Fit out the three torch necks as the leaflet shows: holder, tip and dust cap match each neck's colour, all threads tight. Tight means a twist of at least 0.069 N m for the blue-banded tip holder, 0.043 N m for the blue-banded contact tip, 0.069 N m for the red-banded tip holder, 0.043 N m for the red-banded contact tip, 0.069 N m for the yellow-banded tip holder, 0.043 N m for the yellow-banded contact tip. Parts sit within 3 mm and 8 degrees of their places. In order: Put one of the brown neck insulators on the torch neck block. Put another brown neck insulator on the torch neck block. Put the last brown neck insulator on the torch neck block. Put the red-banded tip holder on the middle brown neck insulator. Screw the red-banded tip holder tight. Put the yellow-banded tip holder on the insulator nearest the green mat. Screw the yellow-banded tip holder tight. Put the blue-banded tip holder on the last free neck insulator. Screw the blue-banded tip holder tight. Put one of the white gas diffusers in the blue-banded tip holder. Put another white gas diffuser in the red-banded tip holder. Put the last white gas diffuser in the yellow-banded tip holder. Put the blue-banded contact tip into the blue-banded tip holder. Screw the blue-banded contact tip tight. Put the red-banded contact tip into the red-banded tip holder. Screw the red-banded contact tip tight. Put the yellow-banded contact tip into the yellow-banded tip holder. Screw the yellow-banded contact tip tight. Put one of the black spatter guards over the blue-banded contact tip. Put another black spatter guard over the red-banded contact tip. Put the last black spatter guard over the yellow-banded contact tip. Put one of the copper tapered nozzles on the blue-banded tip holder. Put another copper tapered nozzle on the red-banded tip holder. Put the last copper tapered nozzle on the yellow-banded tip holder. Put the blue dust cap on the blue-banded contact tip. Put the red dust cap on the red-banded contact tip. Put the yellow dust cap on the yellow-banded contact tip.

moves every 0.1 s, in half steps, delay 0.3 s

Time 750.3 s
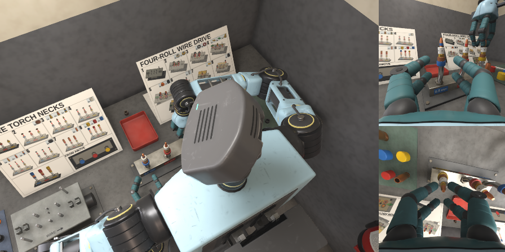C560 R493732377500600500424500435020t519484631i519520631m481514631r481486631e566691396 L458746334490478597599500511042t519529631i519470632m481471631r481529631e412705265

Rr500499500
Ri500499500
hold
hold
R498498496500482500500
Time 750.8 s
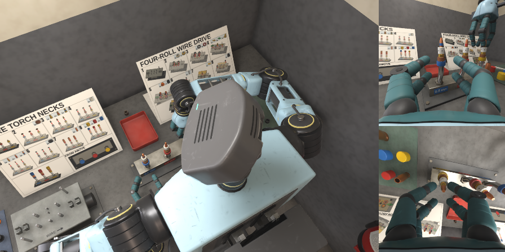C560 R493732377500600500424500435018t519483631i519517631m481517631r481483631e566691396 L458746334490478597599500511042t519529631i519470632m481471631r481529631e412705265

R495498493500460500500
R493498490500430500500
R492500486500408500500
R494500485500392500500
R495500483501386502500
R498498481501382502500
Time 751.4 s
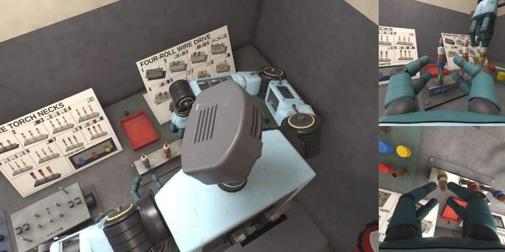C560 R492732376500600500442500419018t519483631i519517631m481517631r481483631e564690397 L458746334490478597599500511042t519529631i519470632m481471631r481529631e412705265

R502498479501382502500
R505498481500382500500
R505498482500382500500
R508498483500382500500
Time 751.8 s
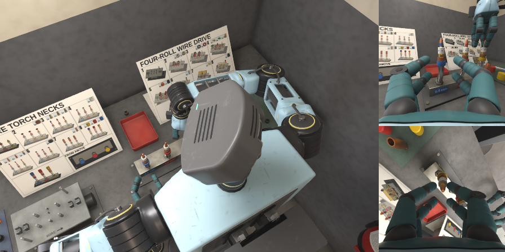C560 R491732373500600500509500400018t519483631i519517631m481517631r481483631e563687397 L458746334490478597599500511042t519529631i519470632m481471631r481529631e412705265

R510500483500382500500
R513500485500382500500
R517500488500382500500
R520498491501382502500
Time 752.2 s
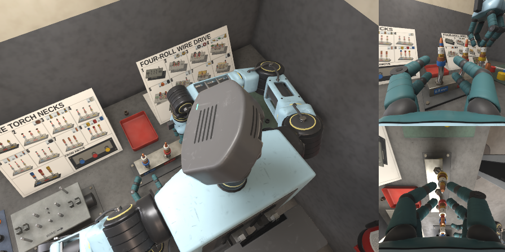C560 R492732370500600500568500427018t519483631i519517631m481517631r481483631e562685398 L458746334490478597599500511042t519529631i519470632m481471631r481529631e412705265

R521498493501382502500
R522500495500382500500
R521500497502382499500
R521500502500382500500
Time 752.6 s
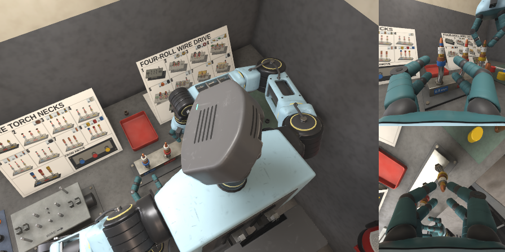C560 R493732369499600500597501476018t519483631i519517631m481517631r481483631e564682399 L458746334490478597599500511042t519529631i519470632m481471631r481529631e412705265

R519500503500382500500
R518498507500382500500
R517498510500382500500
R516498512500382500500
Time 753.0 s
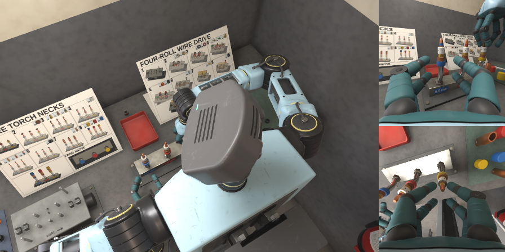C560 R497732368499600500591501541018t519483631i519517631m481517631r481483631e567680400 L458746334490478597599500511042t519529631i519470632m481471631r481529631e412705265

R513498514500382500500
R509498516501382502500
R506498519501382502500
R504498518500382500500
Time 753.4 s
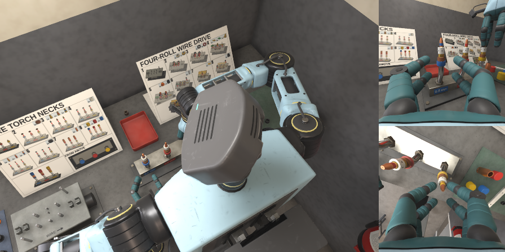C560 R499732370499600500540501592018t519483631i519517631m481517631r481483631e570678400 L458746334490478597599500511042t519529631i519470632m481471631r481529631e412705265

R502498519500382500500
R496498517502382499500
R495498518502382499500
R492498517500382500500
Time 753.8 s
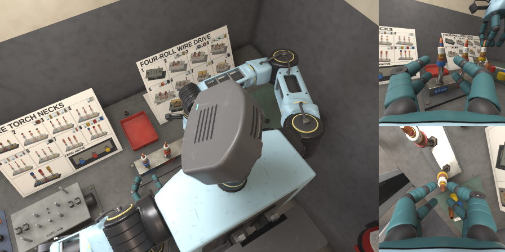C560 R500732373499600499476501597018t519483631i519517631m481517631r481483631e572676401 L458746334490478597599500511042t519529631i519470632m481471631r481529631e412705265

R490498513500382500500
R490500511500382500500
R487500506501386502500e487486501
R488500503501400502500
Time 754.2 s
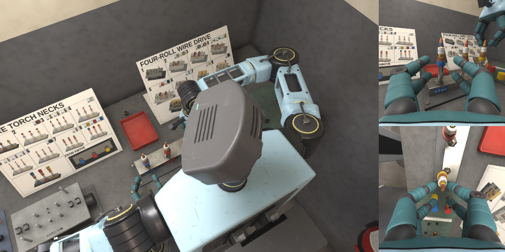C560 R499732376500600499427500568018t519483631i519517631m481517631r481483631e571674401 L458746334490478597599500511042t519529631i519470632m481471631r481529631e412705265

R490500502501422502500
R494500501500450500500
hold
hold
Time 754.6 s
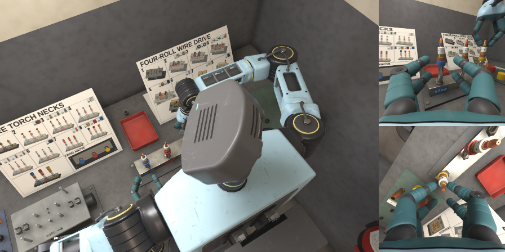C560 R497732377500600499401500514018t519483631i519517631m481517631r481483631e569672401 L458746334490478597599500511042t519529631i519470632m481471631r481529631e412705266

hold
hold
hold
hold
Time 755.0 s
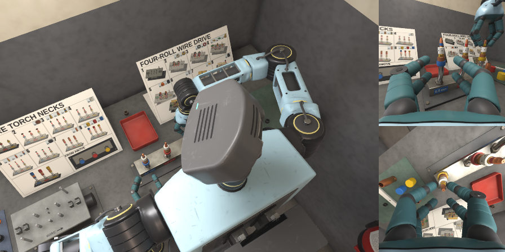C560 R496732377500600499400500498017t519483631i519517631m481517631r481483631e569672401 L458746334490478597599500511042t519529631i519470632m481471631r481529631e412705266

hold
Rt500505500i500494500m500494500r500505500
hold
Rt500505500i500494500r500505500
Rt500505500i500499500m500494500r500505500
Rt500505500i500500499m500494500r500505500
Rt500505500m500494500r500505500
R502500499t499500500m500495500r500505500
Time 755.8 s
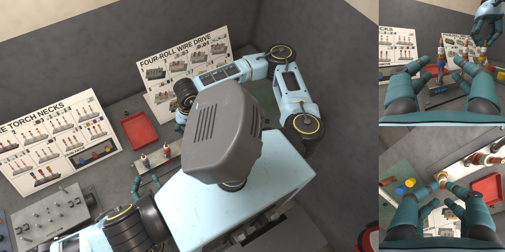C560 R496732377500600499400500498008t519489631i519514632m481511631r481489631e569672401 L458746334490478597599500511042t519529631i519470632m481471631r481529631e412705265

Rt500503498i500494498m500496498r500503498
Rt500508496i500485495m500489494r500510495
Rt500513494i500479491m500482490r500517490
Rt500514493i500478490m500481489r500519489
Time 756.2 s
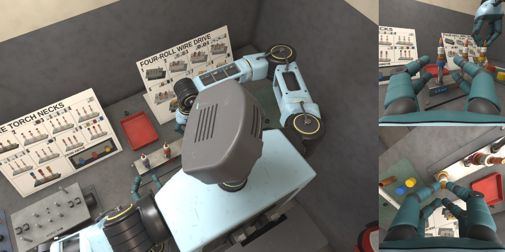C560 R496732377500600499400500498007t518491631i519515631m481506632r481493631e568672401 L458746334490478597599500511042t519529631i519470632m481471631r481529631e412705266

hold
Rr500518490
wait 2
R504498498500514500500
R507498497500538500500
R511498495500562500500
R513498494500576500500
R515498494500582500500
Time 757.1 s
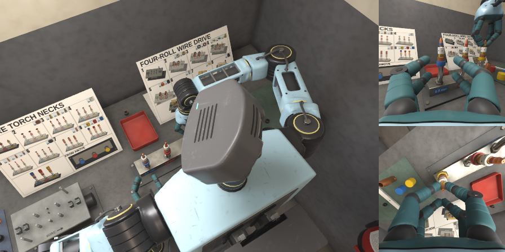C560 R496732377500600499400500501004t519492630i519512631m481505630r481494630e569672401 L458746334490478597599500511042t519529631i519470632m481471631r481529631e412705265

R514498492500584500500
R513498490500584500500
R512498488500584500500
R510498489500582500500
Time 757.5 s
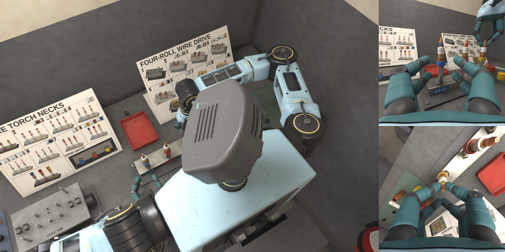C560 R498732377500600499409500541004t519492630i519512631m481505630r481494630e570673401 L458746334490478597599500511042t519529631i519470632m481471631r481529631e412705265

R508498488500582500500
R507498486500584500500
R506500484500584500500
R504500485500584500500
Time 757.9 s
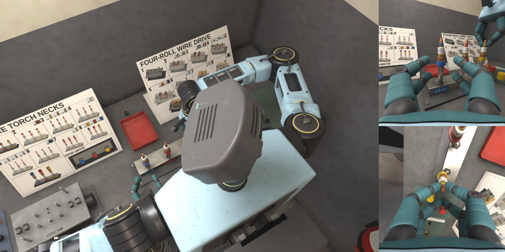C560 R499732375500600500437500578004t519492630i519512631m481505630r481494630e571674401 L458746334490478597599500511042t519529631i519470632m481471631r481529631e412705265

R504498483498584501500
R502498484498584501500
R500498485500584500500e494502501
R498498486500582500500
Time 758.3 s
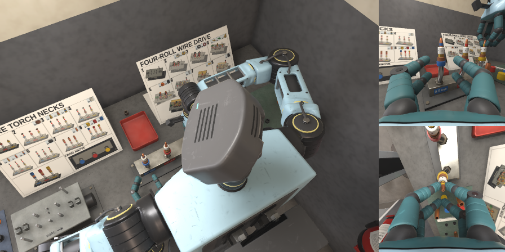C560 R500732373500600500485500599003t519492630i519512631m481505630r481494630e571676401 L458746334490478597599500511042t519529631i519470632m481471631r481529631e412705265

R498498486500582500500
R496498486500582500500
R494498487500584500500
R493500488500584500500
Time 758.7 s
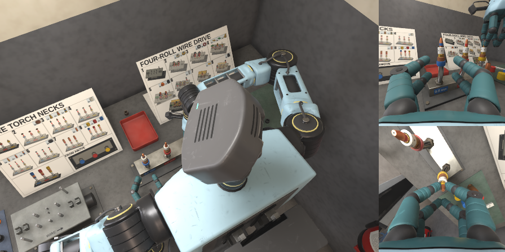C560 R499732371500600500525500597004t519492630i519512631m481505630r481494630e570677400 L458746334490478597599500511042t519529631i519470632m481471631r481529631e412705265

R491500489501584502500
R491500489501584502500
R490498491500584500500
R490498493500584500500
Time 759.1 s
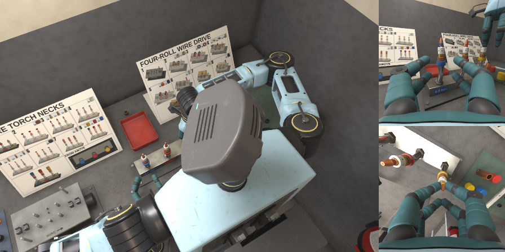C560 R498732369500600500570500571003t519492630i519512631m481505630r481494630e568679400 L458746334490478597599500511042t519529631i519470632m481471631r481529631e412705265

R489498494500582500500
R489498496500582500500
R488498499500582500500
R489498500501584502500
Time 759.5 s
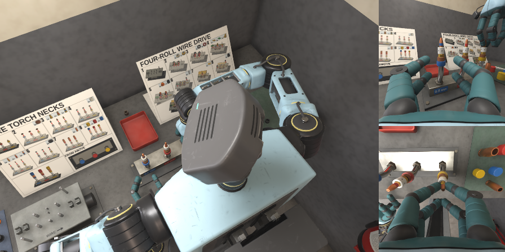C560 R496732368500600500593500537003t519492630i519512631m481505630r481494630e566681400 L458746334490478597599500511042t519529631i519470632m481471631r481529631e412705265

R488498503501584502500
R488498503501584502500
R489498505500584500500t500513494i499479489
R490498507500584500500
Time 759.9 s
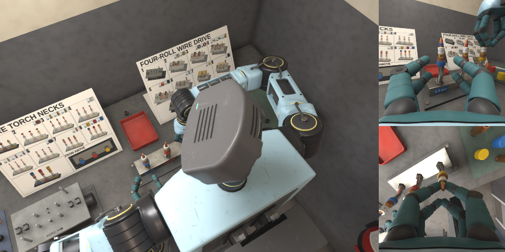C560 R494732368499600500599501486003t519492630i519512631m481505630r481494630e564682399 L458746334490478597599500511042t519529631i519470632m481471631r481529631e412705265

R492498506500582500500
R492498508500582500500
R493498510500582500500
R496498511500584500500i499479489
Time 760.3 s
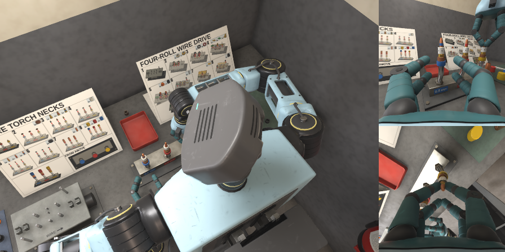C560 R492732369500600500582500443003t518492630i519512631m481505630r481494630e562684398 L458746334490478597599500511042t519529631i519470632m481471631r481529631e412705265

R496498511500584500500i499479489
R499498512500584500500i499479489
R501498513500582500500i499479489
R501498513500582500500i499479489
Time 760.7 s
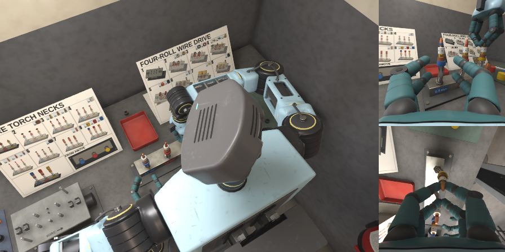C560 R491732371500600500548500412003t518492630i519512631m481505630r481494630e562686398 L458746334490478597599500511042t519529631i519470632m481471631r481529631e412705265

R503498512500584500500i499479489
R505500511500584500500i499479489
R507498510500584500500i498479489
R508498509500582500500t501511495i498482491m500485491r500515492
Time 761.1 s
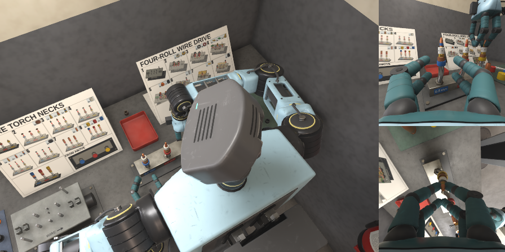C560 R490732373500600500509500400003t518492631i519512631m481505630r481494630e563688397 L458746334490478597599500511042t519529631i519470632m481471631r481529631e412705265

R508498509500582500500t501512494i498480490m500483490r500517491
R510498509500584500500t500513494i498479490m500482490r500518490
R510498509500584500500t500513494i498479490e508506499
R511498506500570500500i498479490
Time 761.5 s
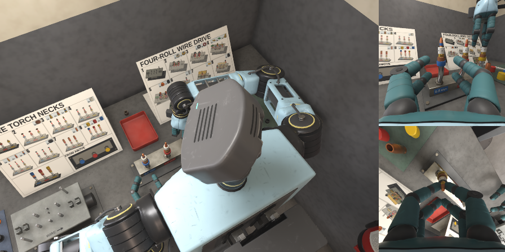C560 R491732375500600500463500407004t519492631i519512631m481505630r481494630e564690396 L458746334490478597599500511042t519529631i519470632m481471631r481529631e412705265

R507498501500544500500i498479490
Ri498479490
Rt500509496i498485493m500488494r500512494
Rt500510495i498483492m500486492r500514493
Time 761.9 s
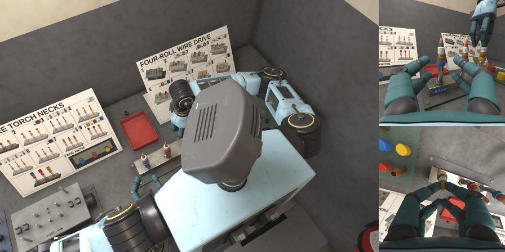C560 R492732377500600500428500431003t519492631i519512631m481505630r481494630e565691396 L458746334490478597599500511042t519529631i519470632m481471631r481529631e412705265

Rt500512495i498481491m500484491r500516492
Rt500510496i499485493m500487493r500513494
Rt500503499i499495498m500496498r500504498
Rt500499500i500501500m500501500r500499500
Rt500497500i500503500m500503500r500497500
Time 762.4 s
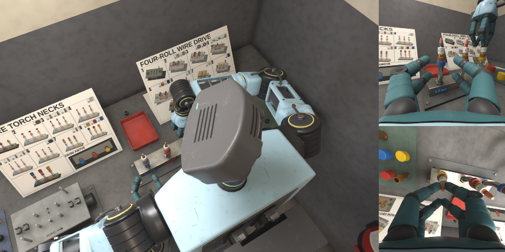C560 R493732377500600500424500435005t518491631i519512631m481505630r481493630e565691396 L458746334490478597599500511042t519529631i519470632m481471631r481529631e412705265

Rt500495500i500505500m500505500r500495500
Rt500493500i500508500m500509500r500492500
Ri500504500m500509501
Ri500501500
Rt500499500i500498500r500497501
Rm500502500
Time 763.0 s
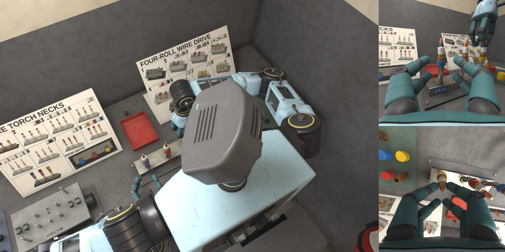C560 R493732376500600500424500435017t518485631i519518631m481512631r481487630e565691396 L458746334490478597599500511042t519529631i519470632m481471631r481529631e412705265

hold
hold
R501500497500482500500
R498498496500462500500
R494498492500430500500
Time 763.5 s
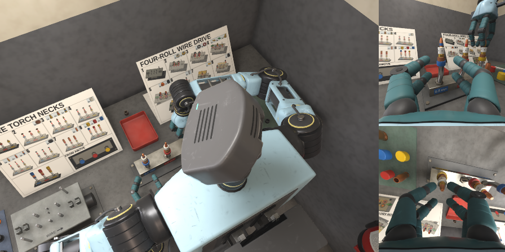C560 R492732376500600500424500435018t518483631i519517631m481517631r481483631e565691396 L458746334490478597599500511042t519529631i519470632m481471631r481529631e412705265

R493498488500408500500
R493498484502392499500
R494498481503384501500
R497498479501382502500
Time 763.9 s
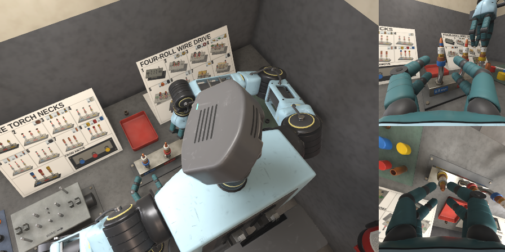C560 R492732376500600500447500415018t518483631i519517631m481517631r481483631e564690397 L458746334490478597599500511042t519529631i519470632m481471631r481529631e412705265

R500500480500382500500
R505500481500382500500
R507500482500382500500
R510500483500382500500
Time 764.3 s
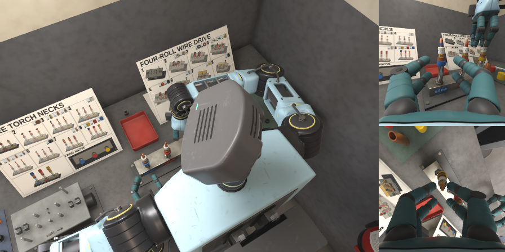C560 R491732373500600500509500400018t518483631i519517631m481517631r481483631e562687397 L458746334490478597599500511042t519529631i519470632m481471631r481529631e412705265

R512500482500382500500
R514500483500382500500
R518500486500382500500
R519498489500382500500
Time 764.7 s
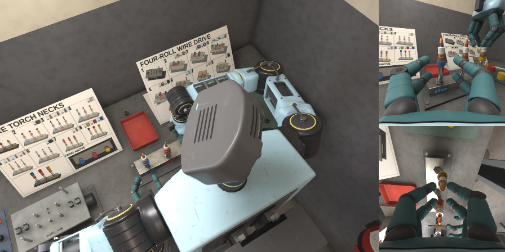C560 R491732370500600500568500427018t518483631i519517631m481517631r481483631e562685398 L458746334490478597599500511042t519529631i519470632m481471631r481529631e412705265

R521498493501382502500
R522498495500382500500
R522498499500382500500
R521498502500382500500
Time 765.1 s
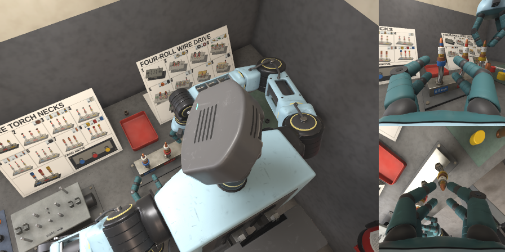C560 R494732368500600500599501484018t518483631i519517631m481517631r481483631e564682399 L458746334490478597599500511042t519529631i519470632m481471631r481529631e412705265

R519500505500382500500
R517500508500382500500
R516500512500382500500
R515500513500382500500
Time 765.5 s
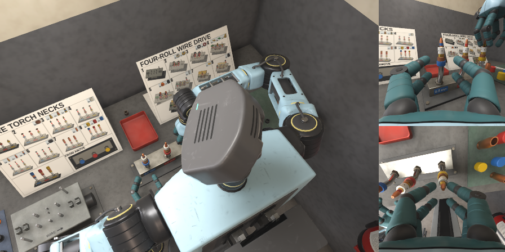C560 R497732368499600500588501548018t518483631i519517631m481517631r481483631e567680400 L458746334490478597599500511042t519529631i519470632m481471631r481529631e412705265

R514498516500382500500
R512498517501382502500
R508498518501382502500
R505500517500382500500
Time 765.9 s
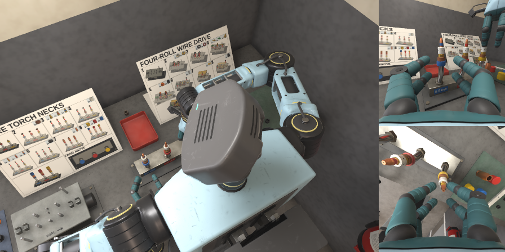C560 R499732370499600500540501592018t518483631i519517631m481517631r481483631e569678400 L458746334490478597599500511042t519529631i519470632m481471631r481529631e412705265

R501500517500382500500
R499500518502382499500
R495500518500382500500
R492500517500382500500
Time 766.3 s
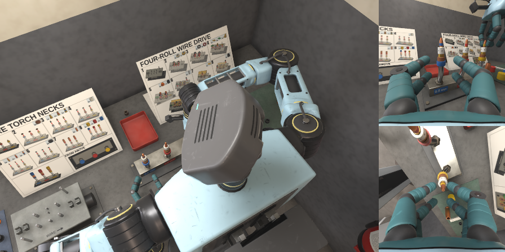C560 R500732373499600499476501597018t518483631i519517631m481517631r481483631e571676401 L458746334490478597599500511042t519529631i519470632m481471631r481529631e412705265

R489498514500382500500
R487498510501382502500
R485500506501384502500
R486500504501400502500
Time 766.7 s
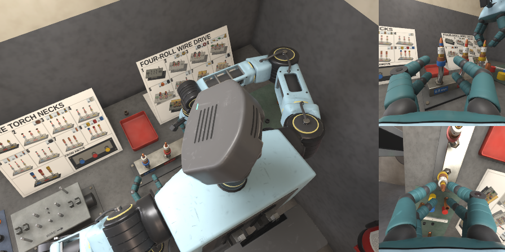C560 R499732376500600499422501562018t518483631i519517631m481517631r481483631e571674401 L458746334490478597599500511042t519529631i519470632m481471631r481529631e412705265

R490500502502422499500e486488502
R494498501502450499500
hold
hold
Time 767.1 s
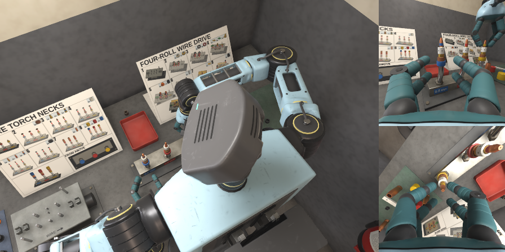C560 R496732377500600499400500509018t518483631i519517631m481517631r481483631e569673401 L458746334490478597599500511042t519529631i519470632m481471631r481529631e412705265

hold
hold
R504498498
R504496498
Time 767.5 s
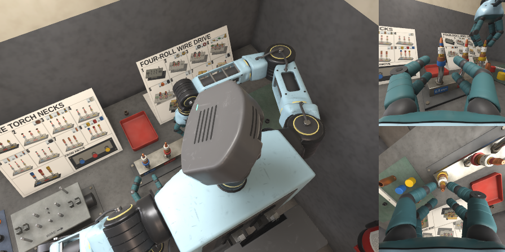C560 R496732377500600500400500497018t518483631i519517631m481517631r481483631e568672401 L458746334490478597599500511042t519529631i519470632m481471631r481529631e412705265

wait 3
Rt500505500i500495500m500495500r500506500
hold
Rt500506500i500495500m500495500r500506500
Rt500506500i500499500m500495500r500506500
